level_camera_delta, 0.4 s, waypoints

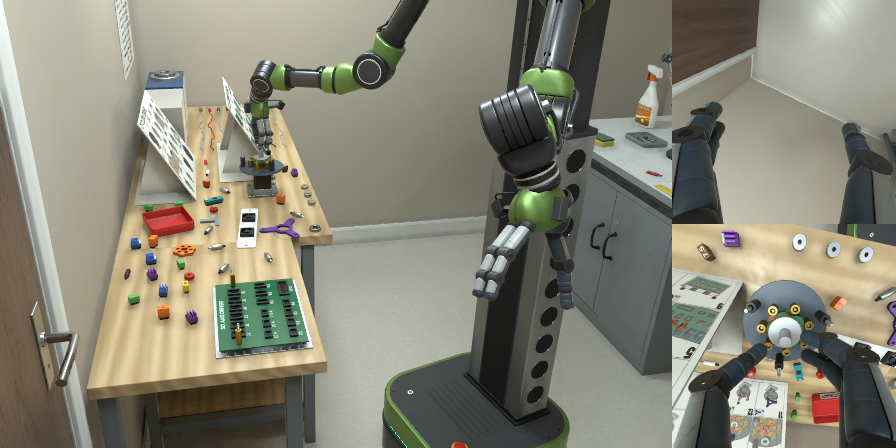R -238 682 2021, 0 100 0, 44 0 -90, 36, tips 0 -27 145, 12 26 146, -12 26 146. L 264 470 763, -15 88 -46, 87 33 35, 126, tips 0 75 145, 12 -74 147, -12 -74 147. Base. Camera 1654, 0 43 90, 100 -1 0

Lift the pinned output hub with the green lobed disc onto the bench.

R499532500t500500500i500500500m500500500 L500500500500500500500 B500500500
